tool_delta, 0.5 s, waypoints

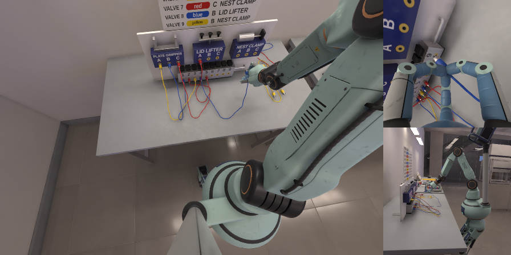R 298 527 509, -6 72 70, 5 70 -71, 2, tips 0 -9 130, 8 2 133, -9 2 133. Base. Head -9 68. Camera 661, 0 93 37, 100 0 0

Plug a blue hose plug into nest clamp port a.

R468449510505494493498t500505497i485494489m514495490 B500500500 E503499
